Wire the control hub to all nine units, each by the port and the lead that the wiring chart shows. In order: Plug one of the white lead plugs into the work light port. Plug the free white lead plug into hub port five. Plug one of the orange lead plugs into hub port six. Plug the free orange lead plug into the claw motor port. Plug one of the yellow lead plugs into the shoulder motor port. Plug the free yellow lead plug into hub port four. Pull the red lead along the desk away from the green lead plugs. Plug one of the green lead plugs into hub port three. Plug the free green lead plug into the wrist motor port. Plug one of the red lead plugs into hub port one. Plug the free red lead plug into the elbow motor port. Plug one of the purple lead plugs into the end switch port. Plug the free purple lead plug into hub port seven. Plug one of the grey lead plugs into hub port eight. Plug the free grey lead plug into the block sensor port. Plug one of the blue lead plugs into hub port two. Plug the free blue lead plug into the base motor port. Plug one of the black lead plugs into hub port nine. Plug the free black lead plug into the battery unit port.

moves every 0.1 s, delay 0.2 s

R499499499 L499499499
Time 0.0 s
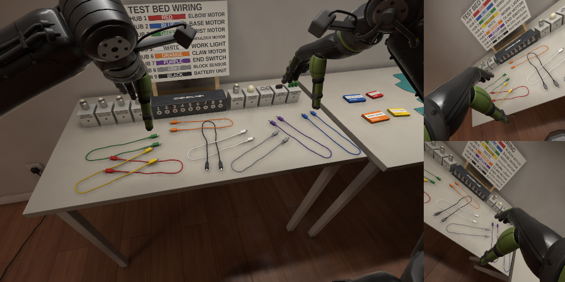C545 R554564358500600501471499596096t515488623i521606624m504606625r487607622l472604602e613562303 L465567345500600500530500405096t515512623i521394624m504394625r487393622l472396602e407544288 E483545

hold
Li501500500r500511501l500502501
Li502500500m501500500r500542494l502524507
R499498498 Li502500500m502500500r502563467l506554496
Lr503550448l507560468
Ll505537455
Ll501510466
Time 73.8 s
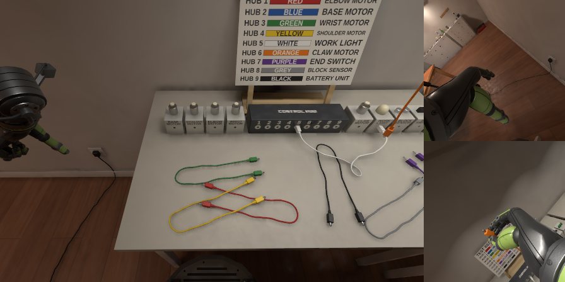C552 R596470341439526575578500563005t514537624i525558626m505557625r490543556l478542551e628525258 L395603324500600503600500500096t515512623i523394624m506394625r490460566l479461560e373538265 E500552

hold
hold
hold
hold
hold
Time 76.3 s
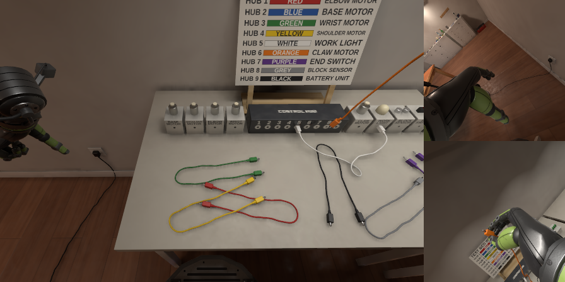C552 R613477333440526575578500563005t514537624i525558626m505557625r490543556l478542551e633535251 L395603324500600503600500500096t515512623i523394624m506394625r490460566l479461560e373538265 E500552

R541516479
R539521481497501498500
R535527484495503496500
R524535490493504495500
R513543495492505494500
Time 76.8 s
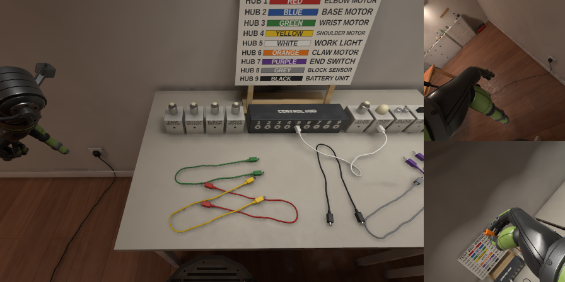C552 R633487324441529575579500562005t514537624i525558626m505557625r490543556l478542551e635545243 L395603324500600503600500500096t515512623i523394624m506394625r490460566l479461560e373538265 E500552

R501546502492505494500
R492546507491505494500
R487546509490505494500e499518490 Le500499500
R486545509490505494500
R484544510489505494500
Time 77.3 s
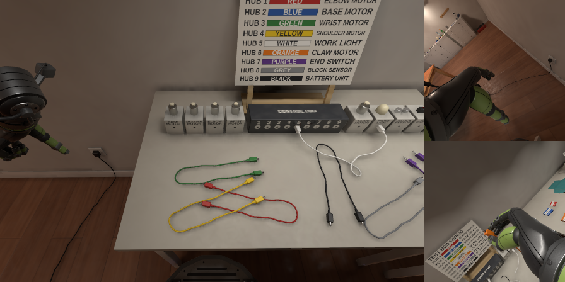C552 R637512324452547574584500554005t514537624i525558626m505557625r490543556l478542551e635557235 L395603324500600503600500500096t515512623i523394624m506394625r490460566l479461560e373538265 E500552

R483546511488506494500
R481544512488506493500
R480543512488506494500
R478542513488506494500
R477542514487506494500
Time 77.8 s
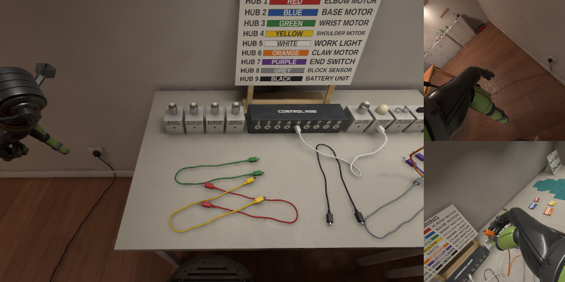C552 R628538330467566567590500544005t514537624i525558626m505557625r490543556l478542551e635559233 L395603324500600504600500500096t515512623i523394624m506394625r490460566l479461560e373538265 E500552

R476542514487506495500
R476541513487506495500
R475541512487506495500
R474541511488506496500
R473541508488506496500e495484534
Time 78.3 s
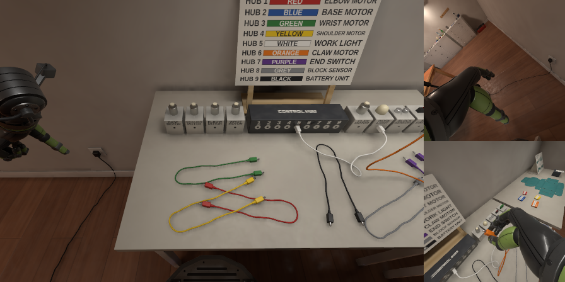C552 R616563337481583552594501533005t514537624i525558626m505557625r490543556l478542551e636551243 L395603324500600503600500500096t515512623i523394624m506394625r490460566l479461560e373538265 E500552

R471540505488506497500e492482538
R469537501488505497500e490484539
R468538498488505497500e487488541
R469537496490505498500e485491539
R471537495491504498500
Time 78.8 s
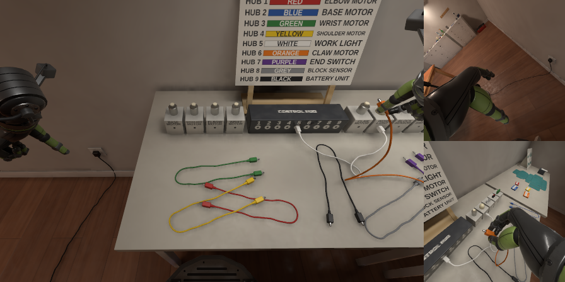C552 R601586339492594533597501523005t514537624i525558626m505557625r490543556l478542551e631543264 L395603324500600503600500500096t515512623i523394624m506394625r490460566l479461560e373538265 E500552

R476536496491504499500
R482534498492504499500
R487532499494503499500
R490530499496502500500
R493526499
